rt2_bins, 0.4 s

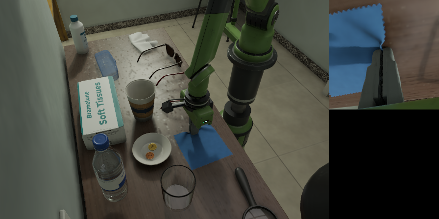R 299 198 -5, 0 0 -100, 8 -100 0, 2. Camera 533 658 637, -21 -66 -72, -95 32 -2

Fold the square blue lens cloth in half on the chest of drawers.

0 127 140 155 97 126 128 255
